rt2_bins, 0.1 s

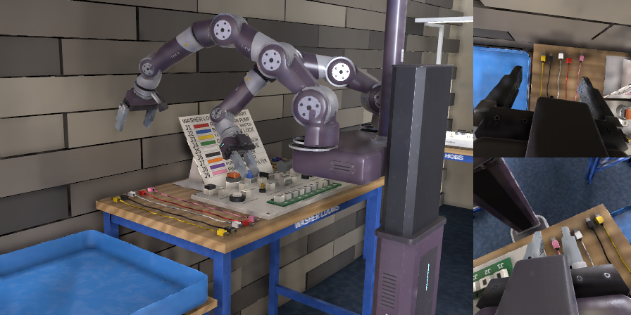R 290 182 134, -71 21 -67, 26 97 3, 32. L 660 328 255, 51 -5 -86, -8 -100 1, 94. Base. Camera -652 1317 479, 65 -74 -20, -75 -66 1

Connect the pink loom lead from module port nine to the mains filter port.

0 127 129 126 124 122 143 169 130 130 128 128 124 126 0 128 128 128
